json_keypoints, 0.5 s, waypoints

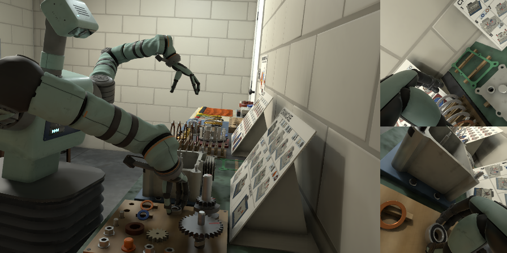R 509 -125 894, 0 0 -100, 27 96 0, 28, tips 13 18 104, 20 59 105, 5 60 105. L 353 423 1132, 0 0 -100, -99 -16 0, 81, tips 13 10 103, 18 -89 104, 3 -90 105. Camera 741 -872 1241, -26 95 -18, 96 28 6
{"right": {"points": [508.6, -125.0, 1013.8, 502.2, -148.1, 893.7, 515.3, -101.5, 893.8], "thumb": [13.1, 18.3, 104.1], "index": [19.8, 59.0, 105.5], "middle": [5.0, 59.6, 105.1]}, "left": {"points": [352.6, 423.3, 1252.0, 303.0, 415.3, 1132.0, 402.3, 431.0, 1132.1], "thumb": [12.7, 10.3, 103.3], "index": [17.8, -89.0, 104.3], "middle": [3.4, -89.5, 105.2]}}

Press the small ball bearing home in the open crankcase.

{"right": {"points": [508.3, -124.1, 1019.3, 503.9, -140.0, 899.3, 512.9, -107.9, 899.4], "thumb": [14.0, 34.8, 100.4], "index": [18.7, 50.9, 103.4], "middle": [4.9, 50.5, 103.1]}, "left": {"points": [352.2, 423.5, 1252.0, 302.6, 415.4, 1131.9, 402.0, 431.2, 1132.0]}}
